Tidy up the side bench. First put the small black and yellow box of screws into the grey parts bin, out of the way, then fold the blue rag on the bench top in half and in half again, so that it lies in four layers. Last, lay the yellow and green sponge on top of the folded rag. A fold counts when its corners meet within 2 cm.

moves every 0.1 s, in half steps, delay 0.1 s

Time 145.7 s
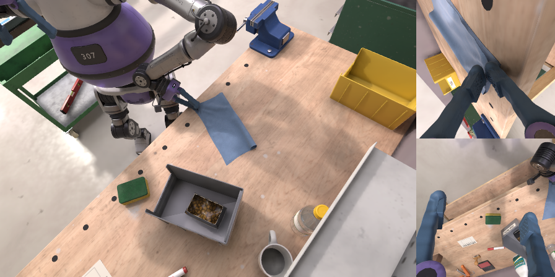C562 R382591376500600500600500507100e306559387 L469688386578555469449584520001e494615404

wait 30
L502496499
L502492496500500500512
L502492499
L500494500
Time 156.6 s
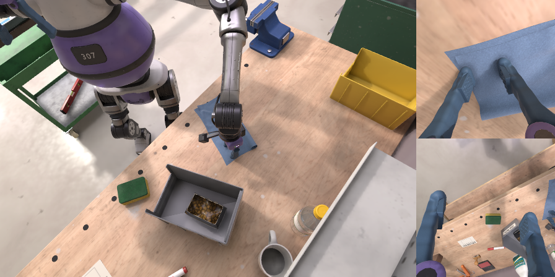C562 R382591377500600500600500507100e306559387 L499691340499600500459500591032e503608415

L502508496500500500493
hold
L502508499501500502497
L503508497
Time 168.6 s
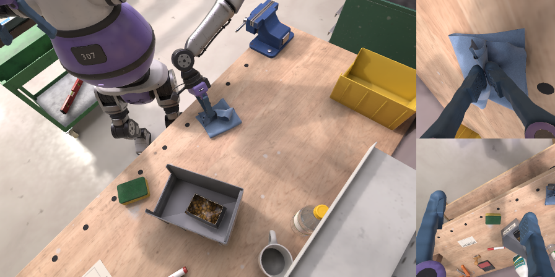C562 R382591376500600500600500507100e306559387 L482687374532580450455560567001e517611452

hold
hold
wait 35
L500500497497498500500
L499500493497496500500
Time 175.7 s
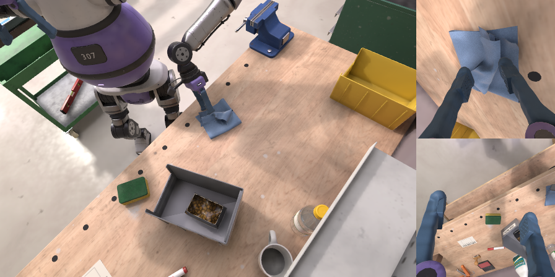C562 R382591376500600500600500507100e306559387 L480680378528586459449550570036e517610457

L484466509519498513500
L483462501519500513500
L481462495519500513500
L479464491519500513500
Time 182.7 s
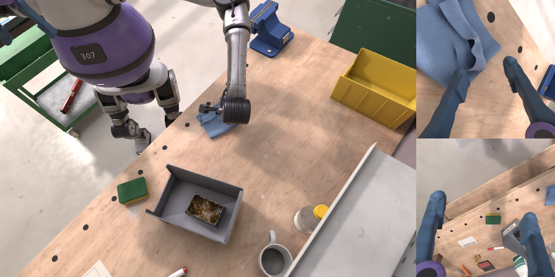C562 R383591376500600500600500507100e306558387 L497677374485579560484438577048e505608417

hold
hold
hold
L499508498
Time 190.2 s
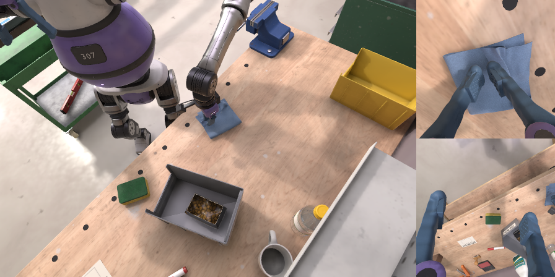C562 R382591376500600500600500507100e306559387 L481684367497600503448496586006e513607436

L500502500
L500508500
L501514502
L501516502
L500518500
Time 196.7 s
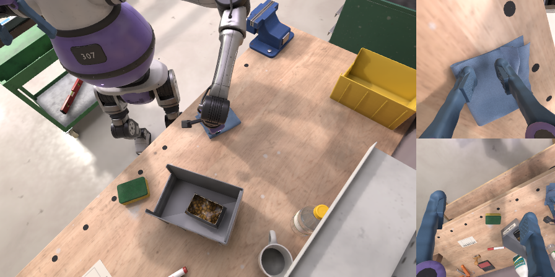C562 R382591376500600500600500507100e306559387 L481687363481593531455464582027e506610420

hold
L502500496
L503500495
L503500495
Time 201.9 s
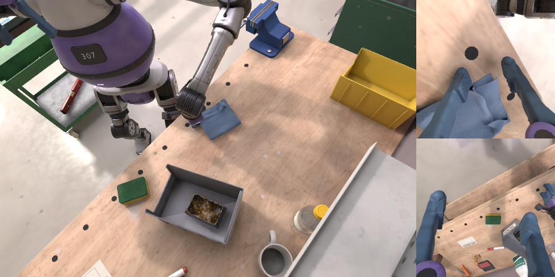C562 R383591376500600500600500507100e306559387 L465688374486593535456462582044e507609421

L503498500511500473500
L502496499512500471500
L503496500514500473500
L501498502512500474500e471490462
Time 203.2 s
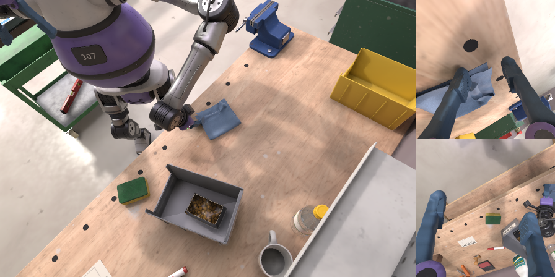C562 R382591376500600500600500507100e307559387 L466687374519585550443468576044e496607406

L499500498
L495500497
L489498496
L489496496
L489498496
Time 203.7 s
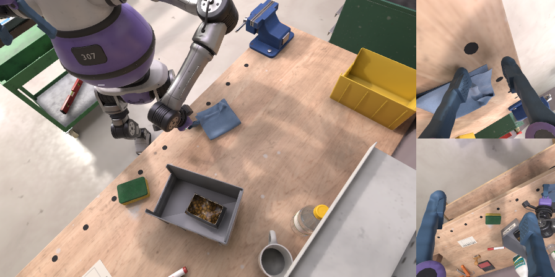C562 R382591376500600500600500507100e307559387 L464686373519585550443468576044e496607405

L489498493
L486498493
L486496493
L488496495
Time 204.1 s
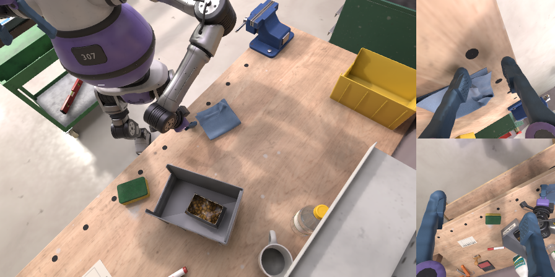C562 R382591376500600500600500507100e307559387 L461686372519585550443468576044e494607403

L491496495
hold
hold
hold
L502498499500502506500
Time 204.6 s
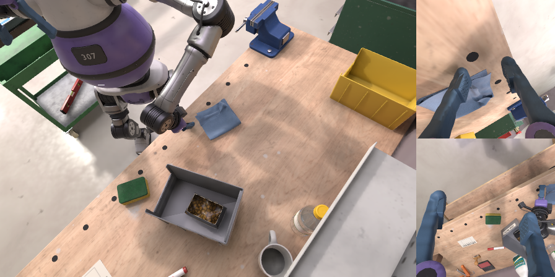C562 R382591376500600500600500507100e307559387 L460685371519585550443468576044e493606403

L503496495499504511500
L506496492497502515500
L508498491494500518500
L509496489494498521500
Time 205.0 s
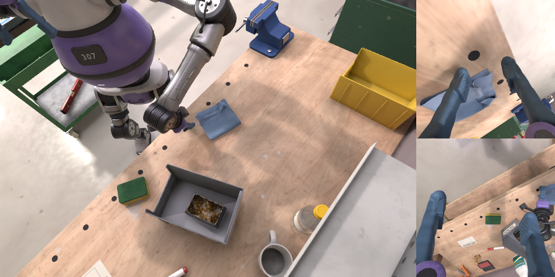C562 R382591376500600500600500507100e307559387 L461684370512587548447465577044e496607406

L512496490495498522500
L517498489495498522500
L518500490495500522500
L520502493494500521500
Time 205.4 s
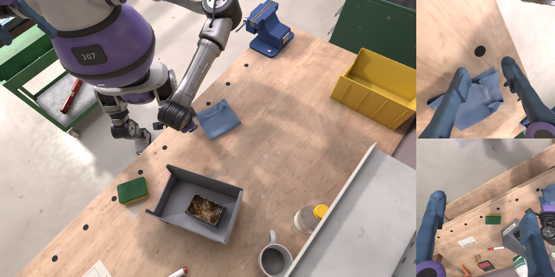C562 R382591376500600500600500507100e307559387 L464684367496589545453459578044e500608411

L520502499494500521500
L518504503496500517500
L515504503496500514500
L510506502495500509500
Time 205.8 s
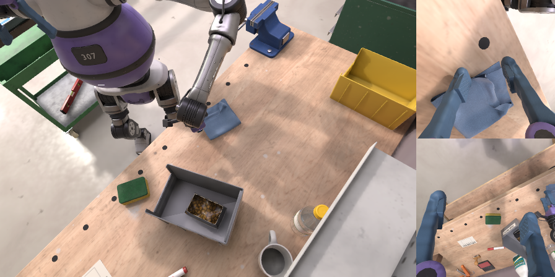C562 R383591376500600500600500507100e307559387 L469684367483590541459456580044e504610416

L507508502497500505500
L504504502
hold
L500500500
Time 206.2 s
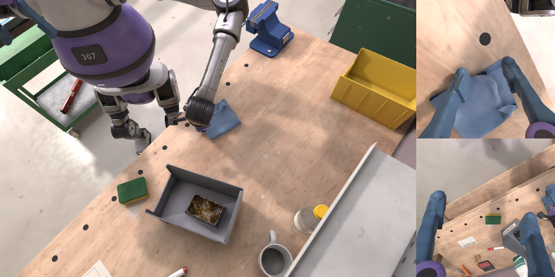C562 R382591376500600500600500507100e307559387 L470685368480590539461456581044e505610418

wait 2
L499504498
L497506497
L499506498
L498506501
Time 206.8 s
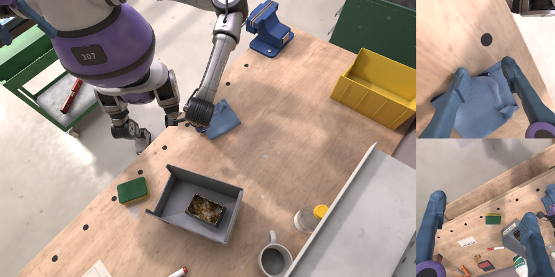C562 R382591376500600500600500507100e307559387 L470686367480590539461456581044e505611417

L500506503
L500504503
hold
L500502500
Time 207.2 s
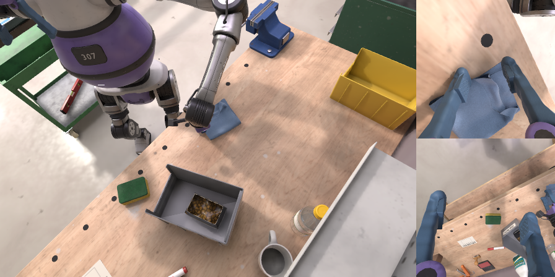C562 R382591376500600500600500507100e307559387 L470687368480590539461456581044e505611417

hold
hold
hold
L500500503
L498498504
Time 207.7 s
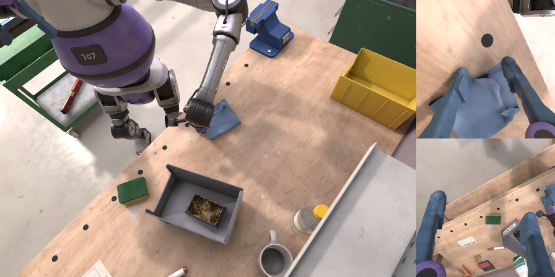C562 R382591376500600500600500507100e307559387 L469688368480590539461456581044e505611418

L497498505e501492502
L498498507
hold
L500500503
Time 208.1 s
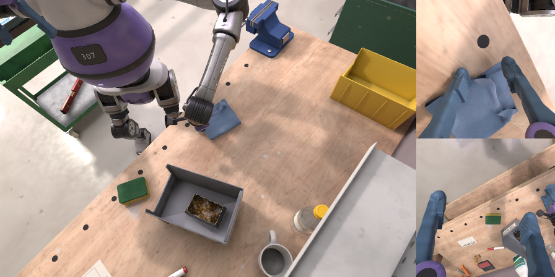C562 R382591376500600500600500507100e306559387 L469687369480590539461456581044e505610418

L498498504
L500498506
L498498507
L497498505
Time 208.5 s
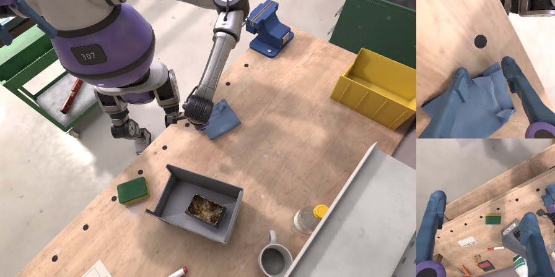C562 R382591376500600500600500507100e306559387 L469687370480590539461456581044e506610419

L497496505
L497496505
L497496505
L498496504
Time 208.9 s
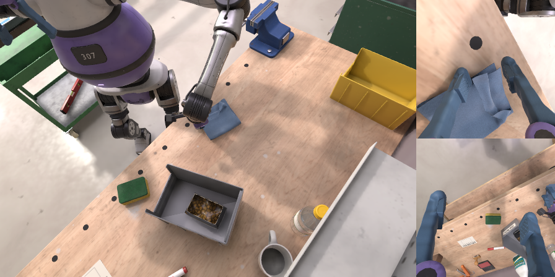C562 R382591376500600500600500507100e306559387 L468686372480590539461456581044e506609420

L500498503
hold
hold
L498500501
L498498504
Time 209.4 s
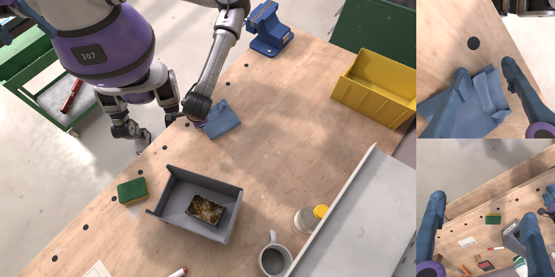C562 R382591376500600500600500507100e306559387 L468686372480590539461456581044e507609420

L498496507
L498496507
L498496507
L498496507
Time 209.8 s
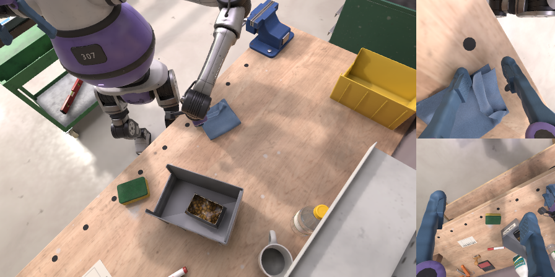C562 R382591376500600500600500507100e306559387 L467685374480590539461456581044e507609422

L497496505
L495498507
L496498508
L498498507
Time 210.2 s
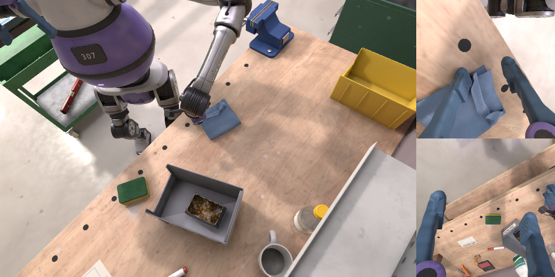C562 R382591376500600500600500507100e306559387 L467684375480590539461456581044e508609423

L498498507
L495498507
hold
hold
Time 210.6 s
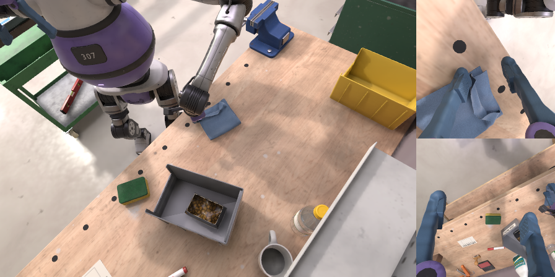C562 R382591376500600500600500507100e306559387 L466684376480590539461456581044e508609424

hold
L500500503
L500502506
L498502507
L498504510
L499504508
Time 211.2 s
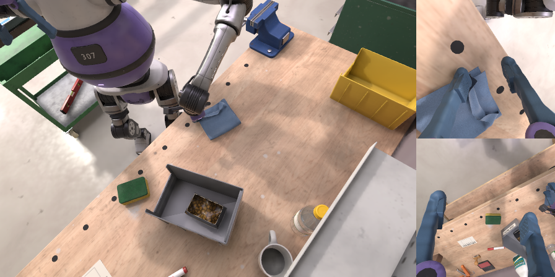C562 R382591376500600500600500507100e306559387 L466684377480590539461456581044e509609425

L501502507
L501502507
L501504507
L502506506
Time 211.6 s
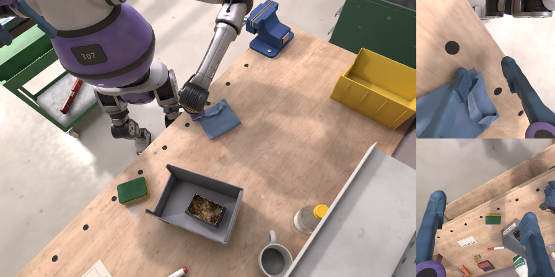C562 R382591376500600500600500507100e306559387 L466685379480590539461456581044e509609426

L504504505
L504502505
L505502506
L507502505
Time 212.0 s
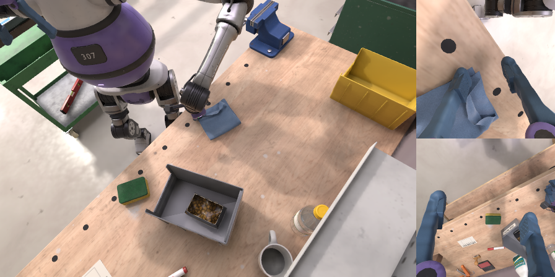C562 R382591376500600500600500507100e306559387 L466686380480590539461456581044e510609427

L508502504
hold
L501500502
hold
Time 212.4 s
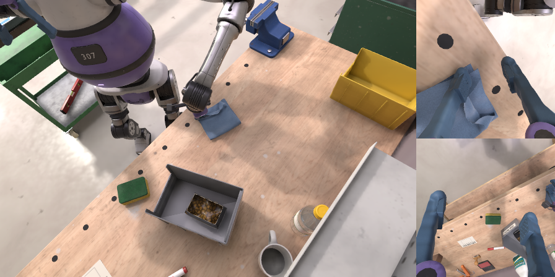C562 R382591376500600500600500507100e306559387 L468686381480590539461456581044e510609428

hold
L504500499
L506502498
L509502498
L510500497
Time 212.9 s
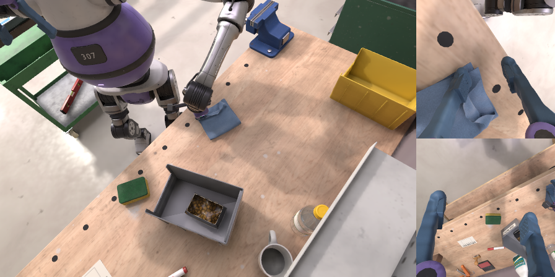C562 R382591376500600500600500507100e306559387 L469686381480590539461456581044e510610428

L512500498
L510500499
L511500501
L510500502
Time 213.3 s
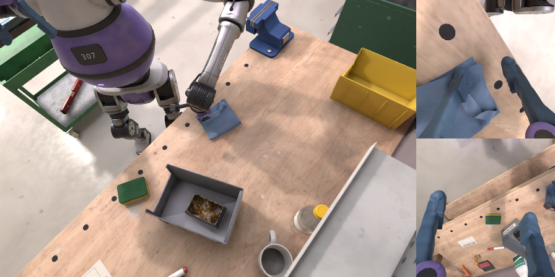C562 R382591376500600500600500507100e306559387 L471686381480590539461456581044e511610429

L510500502
L511502504
L511502504
L509502505
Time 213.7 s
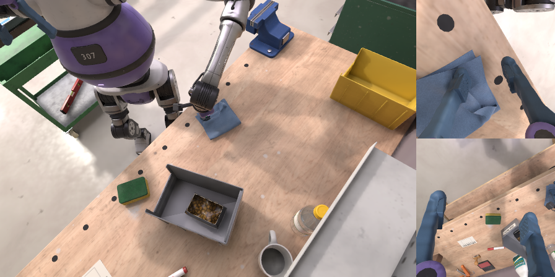C562 R382591376500600500600500507100e306559387 L473686381480590539461456581044e511610430

L509502505
L508502504
hold
hold
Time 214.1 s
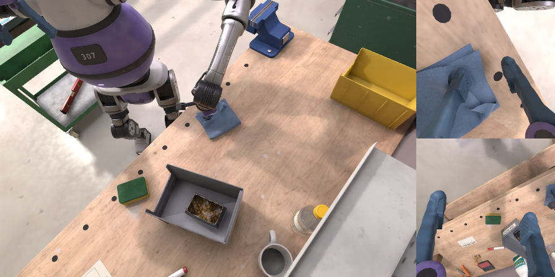C562 R382591376500600500600500507100e306559387 L475687382480590539461456581044e512610431

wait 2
L497500497
L495500497
L495502497
L495500497
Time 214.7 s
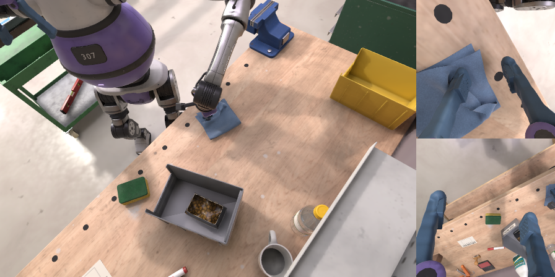C562 R382591376500600500600500507100e306559387 L475687382480590539461456581044e511610430

L495500497
L492500496
L490500498
L492498499
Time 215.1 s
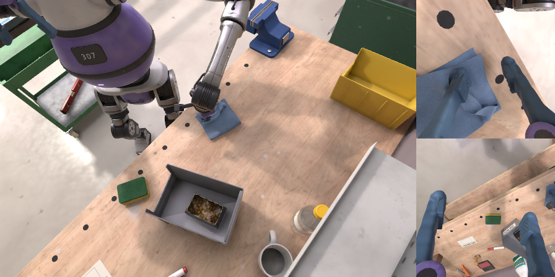C562 R382591376500600500600500507100e306559387 L473687381480590539460456581044e511610429

L492500499
hold
hold
hold
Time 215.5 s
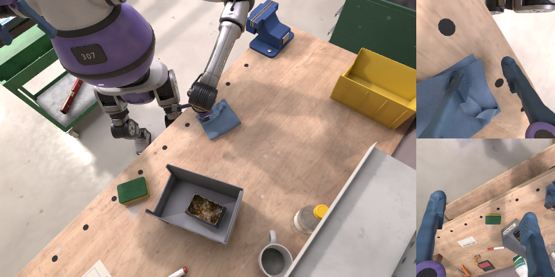C562 R382591376500600500600500507100e306559387 L472687381480590539461456581044e511610429

L498498501500496503500
L496498501498494504500
L494500500498492504500
L494500500498490504500
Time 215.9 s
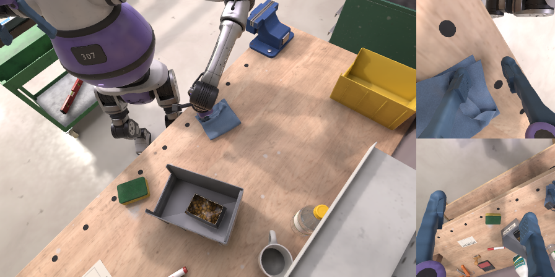C562 R382591376500600500600500507100e306559387 L471687381476590538458456579044e511610430

L493498501498490504500
L493498501500490506500
L492500499500488506500
L492500499498488504500e504494507
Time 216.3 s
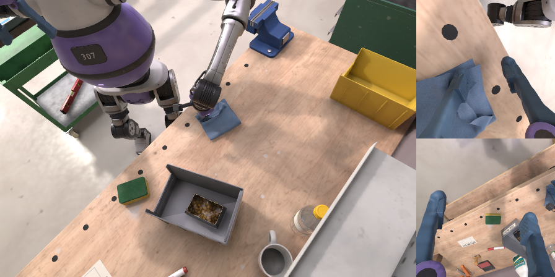C562 R382591376500600500600500507100e306559387 L469687381469589534453454576044e512611432

L492500499498490504500
L493500501500490503500
hold
L498500501500498500500
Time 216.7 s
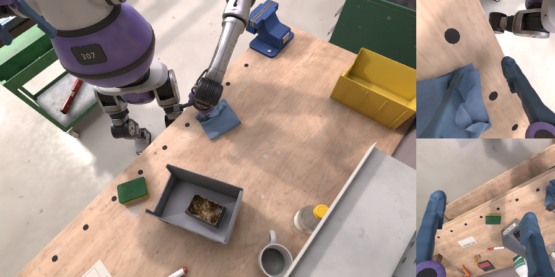C562 R382591376500600500600500507100e306559387 L468686381466588532449454573044e512610433

hold
hold
L497500500498496501500
L496500501500492503500
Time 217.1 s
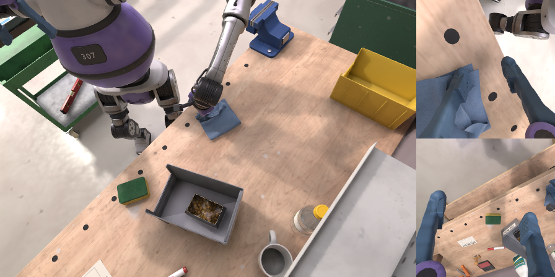C562 R382591376500600500600500507100e306559387 L468686381465588531448454572044e513610434

L494500502500490503500
L493500501500490503500
L494500500500488503500
L493500498500488503500
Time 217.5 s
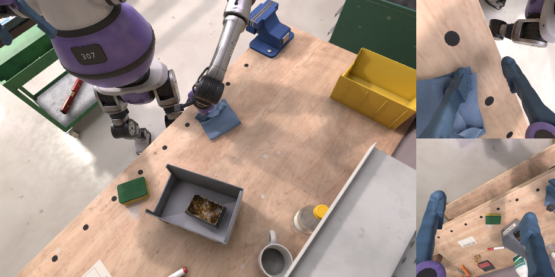C562 R382591376500600500600500507100e306559387 L466686381460588528443453567044e513610436

L492500499500490503500
L493500501500490503500
L493500501500488503500
L494500500501490502500
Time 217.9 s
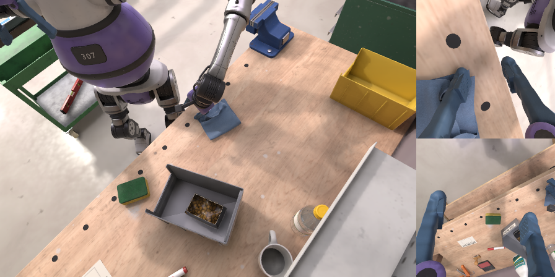C562 R382591376500600500600500507100e306559387 L465686381457587525439452563044e514610438

L497500500501494502500
hold
hold
L498496501
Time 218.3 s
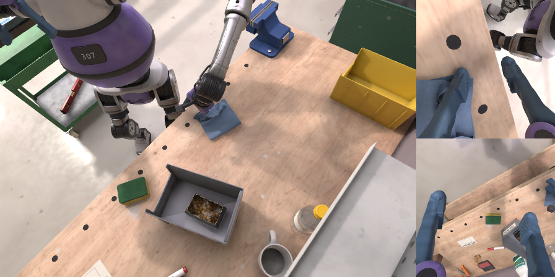C562 R382591376500600500600500507100e306559387 L464686381456586524438451561044e514611438

L498494501
L500488500499502498500
L504484499500504497500
L507484499502508496500
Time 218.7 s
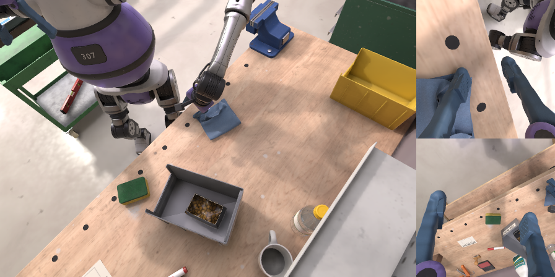C562 R382591376500600500600500507100e306559387 L464684381457587524438452562044e514610439

L510486497502512496500
L515486496502516496500
L520488493499518496500
L526492491500520494500
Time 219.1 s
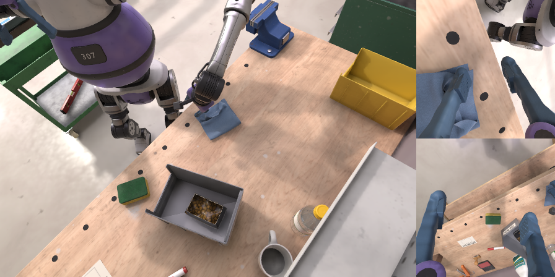C562 R382591376500600500600500507100e306559387 L468681380463588529444454569044e513609436

L529494488502522493500
L531498484502522493500
L533502483502522493500
L531506484502520493500
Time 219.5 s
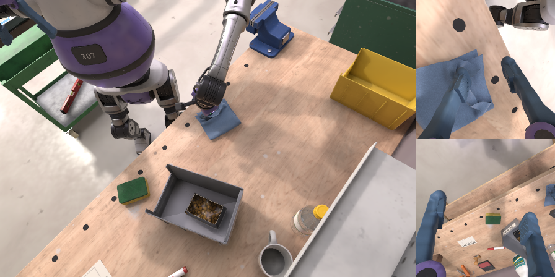C562 R382591376500600500600500507100e306559387 L475680377473589536454455577044e512609431

L530508486502516496500
L525510487500512497500
L518512487500508497500
L510508494
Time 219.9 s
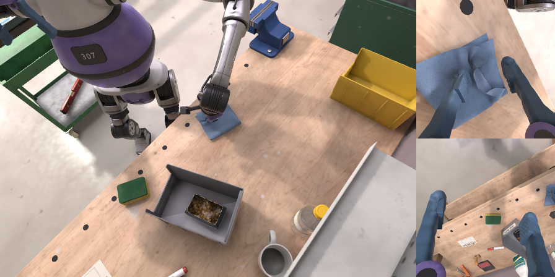C562 R382591376500600500600500507100e306559387 L480683374479589539460455580044e510609427

hold
hold
hold
L504504499
L508510501e500496497
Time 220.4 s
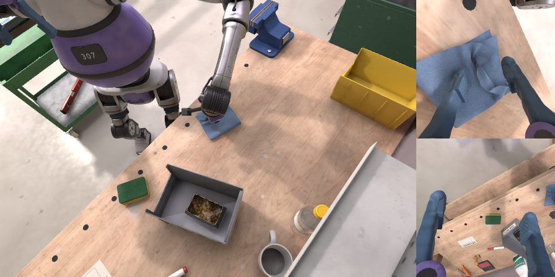C562 R382591376500600500600500507100e306559387 L481683374479590539461456580044e510609427

L511512504
L508510504
L506510508
L504508507
